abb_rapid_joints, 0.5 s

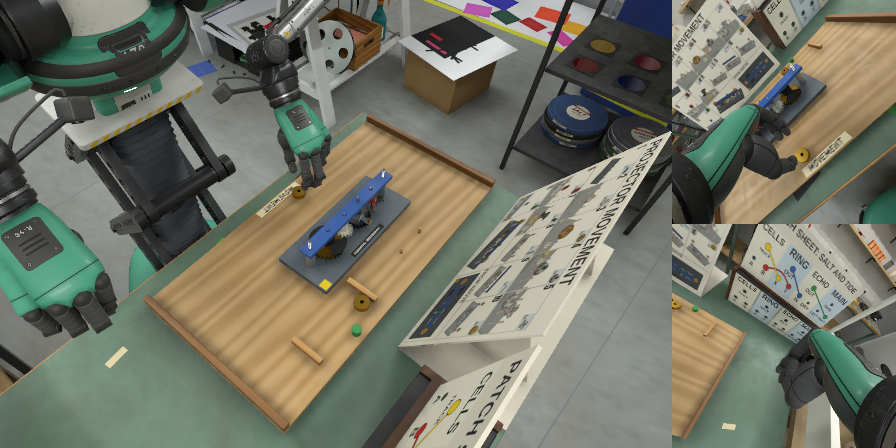R joints 91 66 -65 107 -109 82 -141, 532 -280 263, 0 0 -100, 100 0 0, 0, tips 21 44 80, 17 48 124, 6 44 75, -10 40 66, -22 38 59. L joints 103 59 -111 139 43 -68 84, 398 117 77, 0 -1 -100, -99 14 0, 34, tips 15 -23 124, 23 -72 126, 6 -71 126, -10 -40 66, -22 -39 59. Torso joints 276. Base. Camera 875 -282 724, -43 44 -79, 71 70 1
T_ROB_R: MoveAbsJ [91.4,66.2,-65.1,107.4,-108.6,82.1,-141.0], vmax, fine, tool0;
T_ROB_R: g_MoveTo 0.0;
T_ROB_R: Set_thumb [21.1,43.8,80.4];
T_ROB_R: Set_index [17.2,47.5,124.4];
T_ROB_R: Set_middle [6.2,43.8,74.8];
T_ROB_R: Set_ring [-10.1,40.3,66.2];
T_ROB_R: Set_little [-21.9,38.3,59.5];
T_ROB_L: MoveAbsJ [102.8,59.0,-111.3,138.5,43.4,-68.5,83.7], vmax, fine, tool0;
T_ROB_L: g_MoveTo 34.0;
T_ROB_L: Set_thumb [15.3,-22.5,124.4];
T_ROB_L: Set_index [23.3,-71.6,125.7];
T_ROB_L: Set_middle [5.9,-71.3,125.5];
T_ROB_L: Set_ring [-9.7,-40.0,65.9];
T_ROB_L: Set_little [-21.5,-39.4,59.5];
Set_torso [275.8];
Set_base [0.0,0.0,0.0];

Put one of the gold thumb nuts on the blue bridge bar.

T_ROB_R: Set_thumb [21.4,43.8,80.5];
T_ROB_R: Set_index [17.1,47.4,124.7];
T_ROB_R: Set_middle [6.2,43.8,74.7];
T_ROB_R: Set_ring [-10.1,40.0,66.5];
T_ROB_R: Set_little [-21.7,38.2,60.0];
T_ROB_L: MoveAbsJ [99.0,53.4,-110.4,138.4,40.3,-80.1,99.0], vmax, fine, tool0;
T_ROB_L: g_MoveTo 34.4;
T_ROB_L: Set_thumb [15.4,-22.2,124.5];
T_ROB_L: Set_index [23.3,-71.8,125.7];
T_ROB_L: Set_middle [5.9,-71.5,125.6];
T_ROB_L: Set_ring [-9.6,-40.1,65.1];
T_ROB_L: Set_little [-21.3,-39.0,59.2];
